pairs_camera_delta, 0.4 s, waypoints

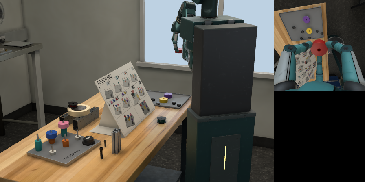R 239 -237 2178, 2 95 30, 50 25 -83, 43, tips 0 -31 152, 25 15 153, -26 15 152. Base. Camera 780, -1 -95 -31

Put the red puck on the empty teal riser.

position x=+0 y=+0 z=+0 rotation rx=+0.1 ry=+0.0 rz=+0.0 grip=-15 thumb thumb_x=+0 thumb_y=+14 thumb_z=-5 index index_x=-15 index_y=-12 index_z=-7 middle middle_x=+14 middle_y=-13 middle_z=-7 | base forward=+0 left=+0 turn_left=+14.8
